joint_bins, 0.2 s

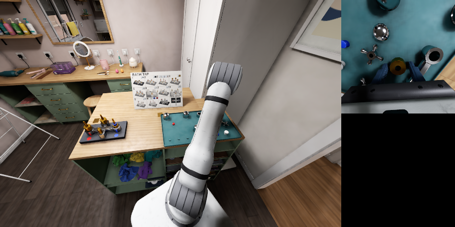R joints 56 39 95 0 47 -154, 381 -470 27, -1 1 -100, 99 14 -1, 53. Torso joints 480. Base. Head -31 43. Camera -5 107 657, 63 -38 -68, -51 -86 0

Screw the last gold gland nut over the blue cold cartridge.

128 129 128 128 126 128 124 128 128 128 128 128 128
